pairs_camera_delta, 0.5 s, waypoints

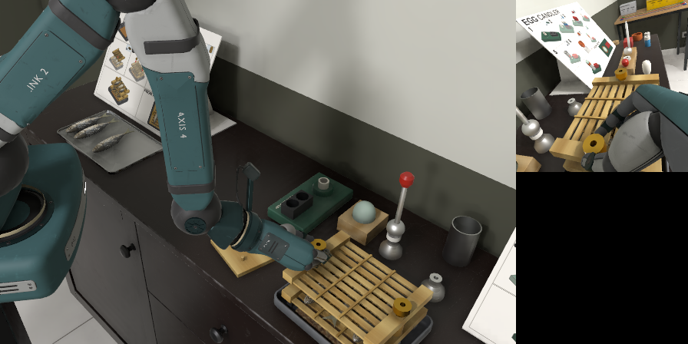R 102 129 891, 54 11 84, 67 55 -50, 13, tips 15 27 124, 15 65 125, 6 45 63. Base. Camera 1597, 1 -80 -60

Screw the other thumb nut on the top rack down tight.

position x=+2 y=-1 z=+0 rotation rx=-8.8 ry=-10.5 rz=+3.1 grip=+3 thumb thumb_x=+0 thumb_y=-3 thumb_z=+0 index index_x=+0 index_y=+3 index_z=+0 middle middle_x=+0 middle_y=+0 middle_z=+0 | base forward=+0 left=+0 turn_left=+0.0
